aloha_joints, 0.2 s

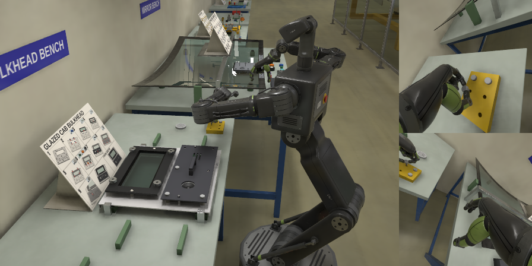R joints 84 99 -70 124 88 -65 16, 379 -398 197, 0 0 -100, 98 18 0, 81, tips 15 -1 125, 24 94 126, 7 95 125, -10 40 66, -21 40 59. L joints 76 19 -91 100 40 -70 68, 498 -40 40, 3 -1 -100, -93 36 -3, 6, tips 18 -32 106, 18 -61 108, 6 -45 62, -10 -43 56, -22 -42 51. Torso joints 427. Base. Camera -417 1529 846, 48 -76 -43, -85 -53 -1
[1.330, 0.327, -1.585, 1.750, 0.703, -1.221, 1.191, 0.06, 0.018, -0.032, 0.106, 0.018, -0.061, 0.108, 0.006, -0.045, 0.062, -0.010, -0.043, 0.056, -0.022, -0.042, 0.051, 1.470, 1.729, -1.229, 2.158, 1.544, -1.137, 0.288, 0.84, 0.015, -0.001, 0.125, 0.024, 0.094, 0.126, 0.007, 0.095, 0.125, -0.010, 0.040, 0.066, -0.021, 0.040, 0.059, 0.427, 0.000, 0.000, 0.000]

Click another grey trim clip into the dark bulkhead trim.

[1.368, 0.349, -1.550, 1.793, 0.754, -1.263, 1.176, 0.00, 0.018, -0.037, 0.104, 0.019, -0.054, 0.105, 0.006, -0.044, 0.063, -0.010, -0.044, 0.056, -0.021, -0.041, 0.052, 1.470, 1.729, -1.228, 2.159, 1.544, -1.137, 0.288, 0.84, 0.015, -0.002, 0.125, 0.024, 0.094, 0.126, 0.007, 0.094, 0.125, -0.010, 0.040, 0.066, -0.021, 0.040, 0.059, 0.427, 0.000, 0.000, 0.000]
